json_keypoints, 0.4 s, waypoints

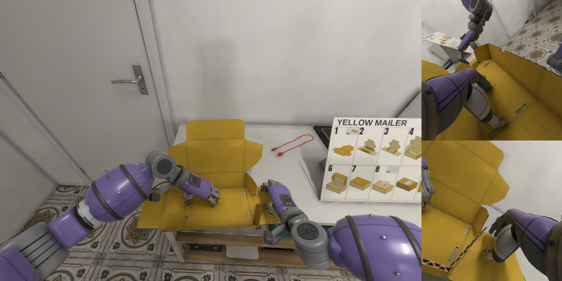R 471 -165 786, 41 11 -91, 91 1 41, 40, tips 16 22 123, 21 77 125, 4 77 125, -12 77 122. L 443 63 777, 6 0 -100, 1 100 0, 74, tips 18 -3 125, 20 -92 126, 4 -93 125, -13 -92 122. Base. Camera 171 6 1315, 75 6 -66, 8 -100 0
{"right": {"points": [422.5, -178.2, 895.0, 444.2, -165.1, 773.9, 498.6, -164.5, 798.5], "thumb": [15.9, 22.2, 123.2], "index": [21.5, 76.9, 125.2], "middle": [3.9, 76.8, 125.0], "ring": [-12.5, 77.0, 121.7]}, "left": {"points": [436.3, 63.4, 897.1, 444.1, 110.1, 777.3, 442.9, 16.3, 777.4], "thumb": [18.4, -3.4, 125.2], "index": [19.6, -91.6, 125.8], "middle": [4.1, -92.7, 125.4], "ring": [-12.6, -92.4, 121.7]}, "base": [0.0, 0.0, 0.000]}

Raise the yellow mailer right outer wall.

{"right": {"points": [420.6, -178.1, 890.2, 433.2, -165.3, 765.4, 503.9, -164.4, 796.6], "thumb": [13.4, 4.0, 124.3], "index": [21.4, 76.6, 125.3], "ring": [-12.4, 77.7, 121.7]}, "left": {"points": [433.8, 65.5, 885.0, 441.2, 110.2, 765.1, 439.2, 20.1, 765.3], "thumb": [16.4, -5.5, 125.2], "index": [22.6, -88.7, 125.7], "middle": [4.2, -92.7, 125.4], "ring": [-12.1, -92.7, 121.7]}, "base": [-0.1, -0.1, 0.000]}
